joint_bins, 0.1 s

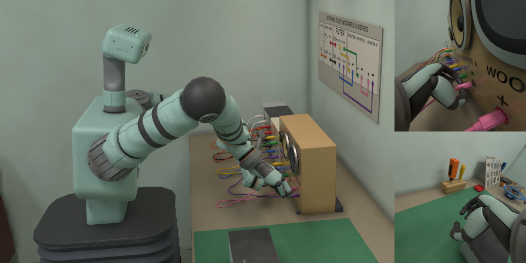R joints 128 58 -122 128 -141 87 -33, 492 -179 995, 39 25 -89, 45 -89 -6, 12, tips 14 23 90, 14 56 92, 5 37 62. L joints 87 30 -105 87 94 -138 -122, 566 194 843, 64 25 -73, 4 -96 -29, 2, tips 14 -28 90, 17 -48 92, 5 -38 52. Torso joints 228. Base. Camera 288 -1239 1562, -1 94 -33, 100 -2 -9

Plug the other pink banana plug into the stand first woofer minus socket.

128 128 128 128 128 128 128 37 128 128 128 128 128 128 128 128 128 128 128 128 128 128 128 128 0 129 124 124 129 131 124 128 128 128 128 128 128 128
